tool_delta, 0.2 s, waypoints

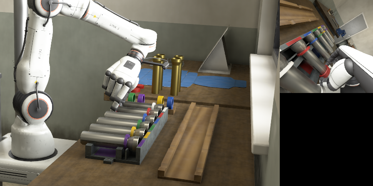R -66 445 1634, -34 94 -2, -21 -9 -97, 31, tips 21 29 177, 21 99 178, 9 64 89, -14 61 79, -31 59 72. Camera 495, 1 23 97, 100 -5 0

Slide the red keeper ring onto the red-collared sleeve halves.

R501503502524501492485t502512498i502487497m500500500r500500500l501500500
